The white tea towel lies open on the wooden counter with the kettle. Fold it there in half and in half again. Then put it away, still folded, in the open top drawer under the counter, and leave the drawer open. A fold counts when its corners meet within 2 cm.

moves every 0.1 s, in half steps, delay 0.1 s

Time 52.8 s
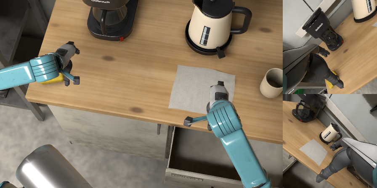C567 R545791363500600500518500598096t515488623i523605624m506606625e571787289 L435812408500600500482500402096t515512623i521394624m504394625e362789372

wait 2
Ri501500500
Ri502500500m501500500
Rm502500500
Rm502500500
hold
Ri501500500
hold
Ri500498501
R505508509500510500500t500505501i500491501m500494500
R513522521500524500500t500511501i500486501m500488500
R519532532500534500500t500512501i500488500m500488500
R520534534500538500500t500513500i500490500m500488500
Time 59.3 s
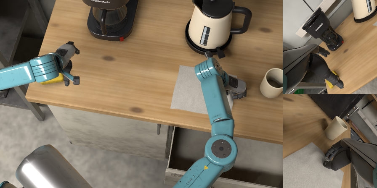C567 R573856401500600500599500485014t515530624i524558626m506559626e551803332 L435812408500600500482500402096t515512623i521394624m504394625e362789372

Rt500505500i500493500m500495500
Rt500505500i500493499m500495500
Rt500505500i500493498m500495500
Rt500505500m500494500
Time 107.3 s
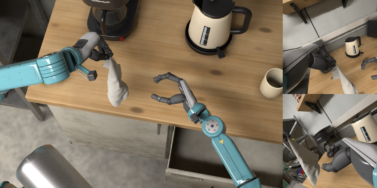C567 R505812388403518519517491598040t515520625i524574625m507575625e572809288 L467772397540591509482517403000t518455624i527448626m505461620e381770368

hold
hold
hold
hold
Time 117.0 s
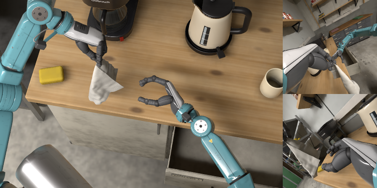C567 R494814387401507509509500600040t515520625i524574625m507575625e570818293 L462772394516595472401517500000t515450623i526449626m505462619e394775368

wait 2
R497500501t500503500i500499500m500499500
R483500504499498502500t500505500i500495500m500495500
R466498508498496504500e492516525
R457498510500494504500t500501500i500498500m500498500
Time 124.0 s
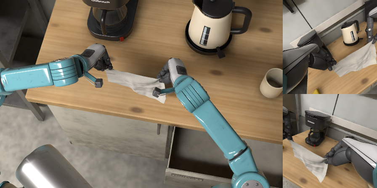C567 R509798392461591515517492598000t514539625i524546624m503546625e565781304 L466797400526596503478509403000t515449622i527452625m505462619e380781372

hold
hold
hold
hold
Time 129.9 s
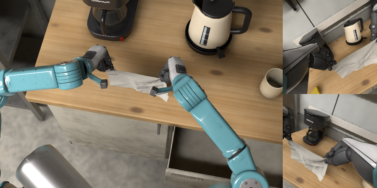C567 R510798392465592515518491598000t514539625i524546624m503546625e564780305 L466798400525597504482509402000t515449622i527452625m505462619e381781372

R506520444497500501500 L508518445497500501500
R510522428 L509522430497500501500e507496499
R509522430496500500500 L509522430497500501500e507496499
R506526433 L508526434496500500500e512496498
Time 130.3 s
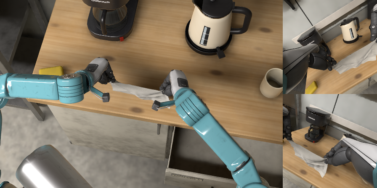C567 R511801381464592514518492598000t514539625i524546624m503546625e568783298 L468801389525597503482508402000t515449622i527452625m505462619e382781372

R506530438496498500500 L507530436e510488496
R508542445496498500500 L508540445496500500500e505486493
R505552457496500500500 L506552455495500502500
R501564472495500502500 L501564470495500502500
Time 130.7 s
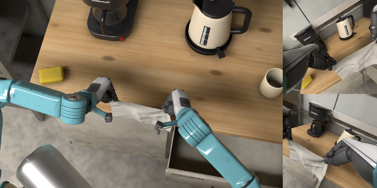C567 R513809369464593512517494598000t514539625i524546624m503546625e571789288 L469809377525597501482505402000t515449622i527452625m505462619e383779371

R499570487493500501500 L500570485495500502500
R502572496493500501500 L501572498493500501500
R502570505494500500500 L501572507493500501500
R504562521493500501500 L503564523493500501500
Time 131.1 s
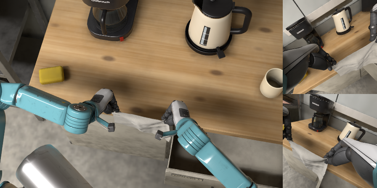C567 R513823366463593508518499598000t514539625i524546624m503546625e573795283 L469823374524597497482501402000t515448622i527452625m505462619e384786373

R507554542493500501500 L507554540493500501500
R509544556493500501500e494492545 L509544556491500501500
R512538561491500501500e491484553 L511538563491500501500
R513532564491500501500 L510532565493500501500
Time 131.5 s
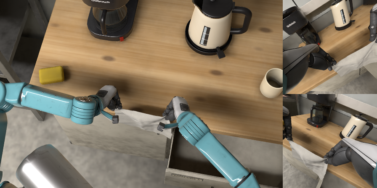C567 R514834375462593502517505598000t514539625i524546624m503546625e572796289 L471834383523597491482495402000t515448622i527452625m505462619e383794375

R512528565493500501500 L512528565493500501500
R511520567 L514520566
R512514565 L512516565
R512512565 L512512565
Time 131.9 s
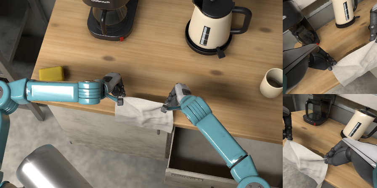C567 R516839388461592498517509598000t514539625i525546624m503546625e569794301 L473839396522597486482490402000t515448622i527452625m505462619e385798375

R512510565 L512510565
R513508568 L512508565
R512510565 L512508565
R512510565 L512510565
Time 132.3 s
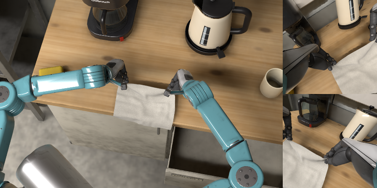C567 R519841402461592498517509598000t514539625i525546624m503546625e565794311 L476842410522597486482490402000t515448622i527452625m505462619e389801375

R512510565 L512510565
R511508567e466502551 L512510565
R512508561 L511508563
R508506538 L507506540
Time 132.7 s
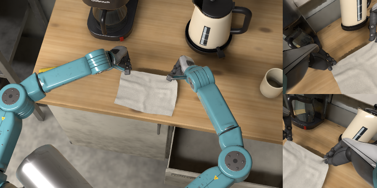C567 R521843416461592498517509598000t514539625i525546624m503546625e558795322 L478844424522597486482490402000t515448622i527452625m505462619e396803374

R503502514
hold
hold
hold
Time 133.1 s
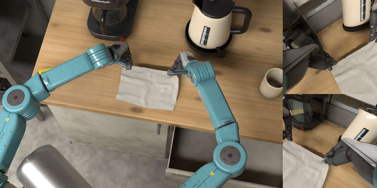C567 R522844419462592498517509598000t514539625i525546624m503546625e556796326 L479844427522597487482491402000t515448622i527452625m505462619e400803373

hold
R500500500
Re502522501
Re502538501
Re502546501
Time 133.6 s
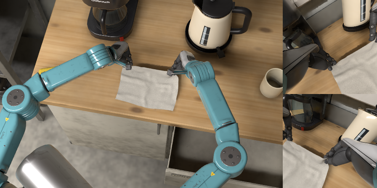C567 R522844419462592499517509598000t514539625i525546624m503546625e556797326 L479844427522597487482491402000t515448622i527452625m505462619e400803373

Re499544502
Re497544503 L500500500
Re493544506
Re491544507
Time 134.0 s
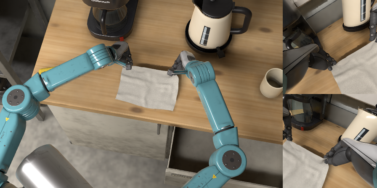C567 R522844419462592499517509598000t514539625i525546624m503546625e556807326 L479844427522597487482491402000t515448622i527452625m505462619e400803373

Re489544506
Re486544507
Re483542510
Re478544511
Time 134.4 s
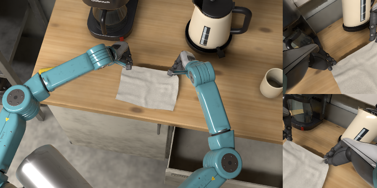C567 R522844419462592499517509598000t514539625i525546624m503546625e553816327 L479844427522597487482491402000t515448622i527452625m505462619e400803373

Re474544511
Re471542512
R499500497503500499500e475542509 L501500498503500499500
R498502484514500497500e499546480 L497500486514500497500
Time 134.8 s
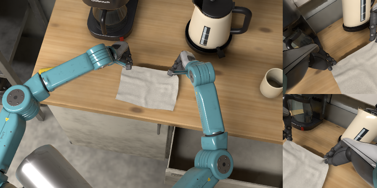C567 R522844419461592499517508598000t514540625i525546624m503546625e548825330 L479844427522597487482491402000t515448622i527452625m505462619e400803373

R494502467526500494500e527548446 L493500469528498496500e445498512
R492500456534500492500e539546427 L492500458533498494500e442496511
R491500453535500493500e536542424 L492502456534500492500
R490504455535500495500 L492504458535502495500
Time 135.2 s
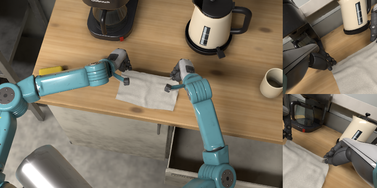C567 R521844413466592517518489598000t514540625i525546624m503546625e552834321 L478844421526596506483511402000t515448622i527452625m505462619e391803375

R491508453535498495500 L492508456535500495500
R491510449535498495500 L492510451533500494500
R489512448535500495500 L493514449533500494500
R488516450535500495500e501542414 L492516451533500494500
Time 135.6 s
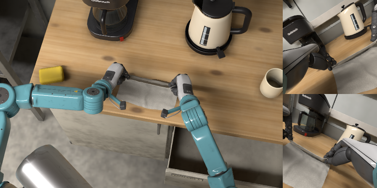C567 R520845404470586540516463592000t514540625i525546624m503546625e558842304 L476845412530591530484535408000t515448622i527452625m505462619e385805375

R489520452532498496500e490544418 L491518453533500494500
R492522458526498495500 L493522458528500494500
R493522465521500496500 L495522465523500497500e510522498
R494524467520500498500e474540442 L496524468520500498500e512520496
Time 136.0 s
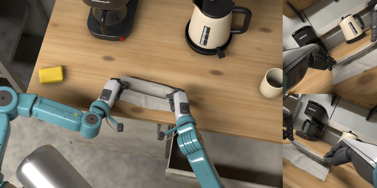C567 R518849395472577557514444582000t514540625i525546624m503546625e557850287 L475849404534581549486555418000t515448622i527452625m505462619e384811375

R495524470519500497500e464544446 L494524472519500497500e512520496
R497516481e473530465 L497516481512500498500
R499506493 L499506493
R500502500
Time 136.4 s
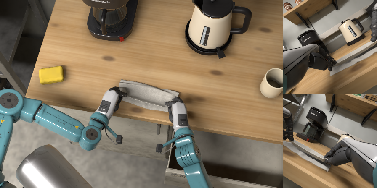C567 R517852390473571565513436575000t514540625i525546624m503546625e552857276 L474852399535574557487564425000t515448622i527452625m505462620e386815374

R500502500500500500500
hold
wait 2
Rt503520493i497494498m502493496 Lt502485493i493510496m500501500
Rt502508496i500505501m502501498 Lt501500498i496502498m500491503
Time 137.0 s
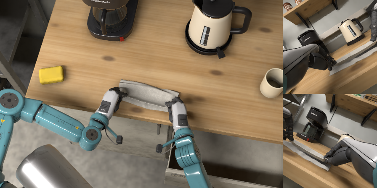C567 R517852390473571565513436575000t514540625i525546624m503546625e551857276 L474853399535575557486564424000t515448622i527452625m505462620e386815374

Rt501493499i500514502m502516501 Lt500518502i498488500m501477505
Rt500486499i499517500m500516500 Lt501525503i499488500m500476506
Rt499484500i500517500m501518500 Lt501528504i500483500m501475507
Rt500490500i499509499m500509500 Lt501535506i500482500m502474509
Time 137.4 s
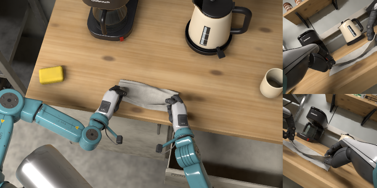C567 R517852390473571565513436575009t515535624i525559626m506559625e551857276 L474853399535575557486564424000t515447618i524447624m505457617e386815374

Rt500497500 Li499489499m502481505
Lt499504501i499497500m501495501
R504494495 L497494497t499496500i500502501
R509482482 L490484487t499494500m500503499
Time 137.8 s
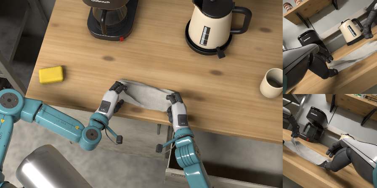C567 R517852390473571565513436575027t515526624i524567625m506568625e551857276 L474852399535575557486564424034t516479624i524430625m507430626e386815374

R513470473 L484472481t500496500
R515466469 L481468477
R513474475 L485476483
R507486488 L493488491
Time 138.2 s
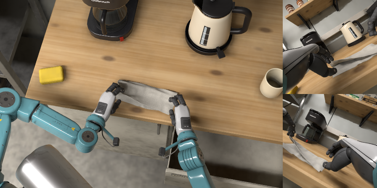C567 R519847385473571565513436575027t515526624i524567625m506568625e555853272 L471848396535574557486564424026t515473624i524433626m507433625e384813375

R502496496
hold
L500500500
R497500501
R479494509490500502500 L496504498493502497500
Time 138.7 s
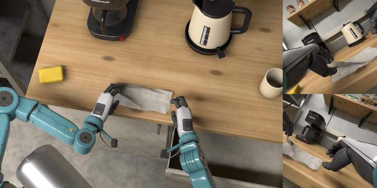C567 R520845384473571565513436575027t515526624i524567625m506568625e556851270 L470846395535575557486564424026t515473624i524433626m507433625e383812375

R456488518477498508500 L493508495484504496500
R443486524470498509500 L492512494479504493500e474500500
R440486525470498509500 L492512494479506493500e472500499
R441490523472498510500 L492512494479506493500e470502500
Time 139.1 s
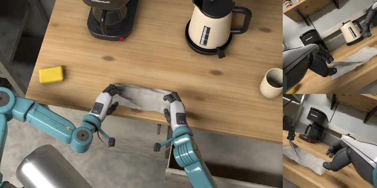C567 R512844386470578555515447583027t515526624i524568625m506568625e557851282 L469848393538578549487557419026t515473624i524433626m507433625e380813375

R441494523472496510500 L492512494477506493500e470504499
R443500524473496508500 L493510497477504493500
R445504523475498507500 L492510494479506493500
R448508522477500508500 L492512494479506493500
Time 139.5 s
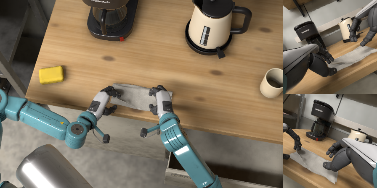C567 R500843391463585538516466593027t515526624i524568625m506568625e552851302 L468850392544583535486544412026t515473624i524433626m507433625e374813375

R450510522480500507500m500499500 L491512496479506493500
R450514522480500507500 L493512495479504493500
R450514521480500507500e457502552 L493512495481504494500
R467508512 L494508498486504497500
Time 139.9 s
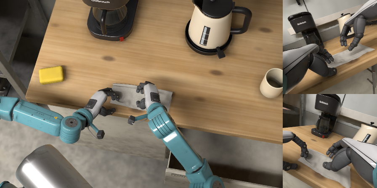C567 R489845395459588524517482597026t515526624i524568625m506567625e544851315 L466853390549585520484531406026t515473624i524433626m507433625e368815374

R485502505495498502500
R500500500
R503500499500500500500
hold
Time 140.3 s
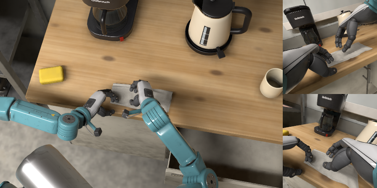C567 R484846396457588518517488598026t515526624i524568625m506567625e540851319 L466854389550585514483526405026t515473624i524433626m507433625e365815373

R500500500
R497510501
R492526503 L499500497
R490536504 L495500496
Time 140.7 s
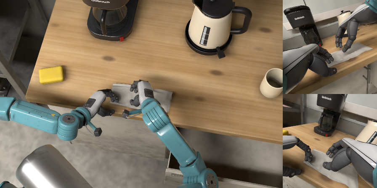C567 R484847396457588519517488598026t515526624i524568625m506567625e540851319 L466854390550585514483526405026t515473624i524433626m507433625e365815373

R494534504 L495498496
R497528503 L495498496
R499522502 L497500497
R500516500 L497500497
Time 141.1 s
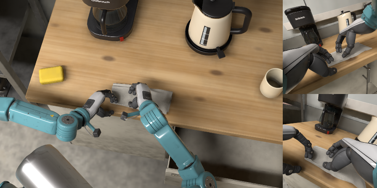C567 R483854397457588518517488598026t515526624i524568625m506567625e539854316 L465854389550585514483526405026t515473624i524433626m507433625e365815373

hold
hold
hold
L493496497
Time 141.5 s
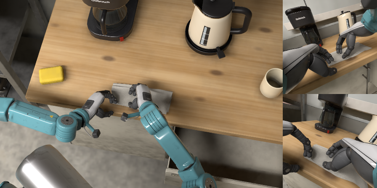C567 R483855397457588519517488598025t516527624i524568625m506567625e540854315 L465854388550585514483526405026t515473624i524433626m507433625e364815373

Rt498499501 L486494492e487490499
L482492491
Rt498498501 L482492491
R500506500 L482490491
